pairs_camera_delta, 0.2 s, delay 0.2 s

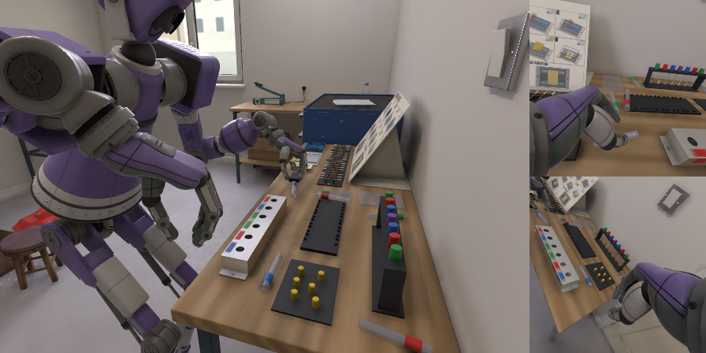R -107 70 386, 2 93 37, 98 -9 17, 17, tips 15 31 124, 21 63 125, 4 63 125, -12 64 122. L 91 -2 909, -5 95 -31, -99 -2 10, 14, tips 15 -26 124, 15 -67 125, 6 -44 74, -10 -40 66. Base. Camera 1190, -2 -93 -37

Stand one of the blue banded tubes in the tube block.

R: position x=+0 y=+0 z=+0 grip=+2 thumb thumb_x=+0 thumb_y=-1 thumb_z=+0 index index_x=+0 index_y=+1 index_z=+0 middle middle_x=+0 middle_y=+0 middle_z=+0 ring ring_x=+0 ring_y=+0 ring_z=+0 | L: position x=-1 y=+29 z=+10 rotation rx=+0.0 ry=+0.0 rz=+0.1 grip=+1 thumb thumb_x=+0 thumb_y=+0 thumb_z=+0 index index_x=+0 index_y=+0 index_z=+0 middle middle_x=+0 middle_y=+0 middle_z=+0 ring ring_x=+0 ring_y=+0 ring_z=+0
